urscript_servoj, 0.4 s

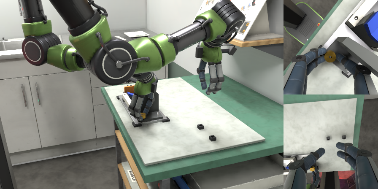R joints -10 22 85 40 -97 108, 588 -58 164, 0 0 -100, 2 -100 0, 27, tips 0 -23 145, 12 21 146, -12 22 146. L joints -39 -3 97 -41 -90 -111, 402 65 48, -10 14 -98, 82 58 0, 23, tips 0 20 146, 12 -19 147, -12 -20 147. Torso joints 765. Base. Camera 149 -814 487, 26 89 -37, 96 -29 -3
servoj([-0.1802, 0.3878, 1.4796, 0.6942, -1.6957, 1.8806]) # right
rq_move(200) # right
set_thumb([0.000, -0.023, 0.145]) # right
set_index([0.012, 0.021, 0.146]) # right
set_middle([-0.012, 0.022, 0.146]) # right
servoj([-0.6777, -0.0476, 1.6914, -0.7186, -1.5738, -1.9421]) # left
rq_move(208) # left
set_thumb([0.000, 0.020, 0.146]) # left
set_index([0.012, -0.019, 0.147]) # left
set_middle([-0.012, -0.020, 0.147]) # left
set_torso([0.765])
set_base([0.000, 0.000, 0.0000])

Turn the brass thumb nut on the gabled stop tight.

set_middle([-0.012, 0.021, 0.146]) # right
servoj([-0.6774, -0.0476, 1.6913, -0.7180, -1.5732, -1.9430]) # left
rq_move(247) # left
set_thumb([0.000, 0.002, 0.138]) # left
set_index([0.012, -0.005, 0.143]) # left
set_middle([-0.012, -0.007, 0.142]) # left
set_base([0.000, 0.000, -0.0001])
